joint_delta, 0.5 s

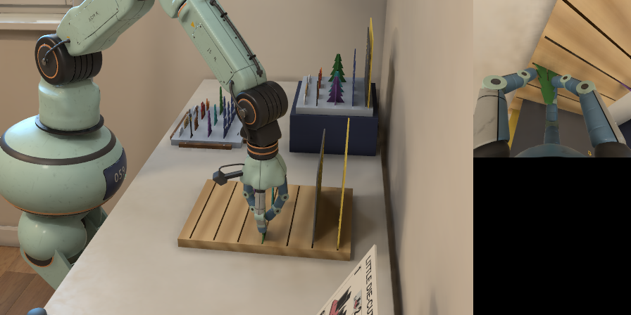R joints 30 42 85 12 50 -127, 481 -265 65, 0 11 -99, 1 99 11, 17, tips 0 -35 146, 7 3 144, -7 3 145. Torso joints 282. Base. Camera 629 -1349 712, -17 89 -43, 98 17 -3

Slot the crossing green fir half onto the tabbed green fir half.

R501483500497517503507t500500500i481499490m519499490 B500500500
